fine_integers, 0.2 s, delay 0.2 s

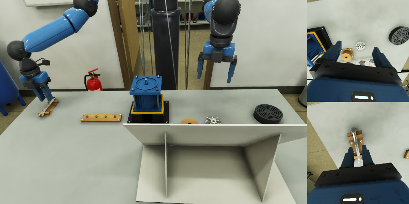R 418 -551 58, -1 1 -100, 2 100 1, 26. L 460 171 169, 0 0 -100, 34 94 0, 94. Camera 1042 -4 525, -78 -7 -63, -5 100 -6
41786,-55121,5752,-279,-31356,-115,2640,45963,17066,16912,-5383,-30949,13,9400

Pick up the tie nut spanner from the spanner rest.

41770,-55207,4482,-301,-31375,-42,2639,45958,17104,16907,-5383,-30947,15,9400
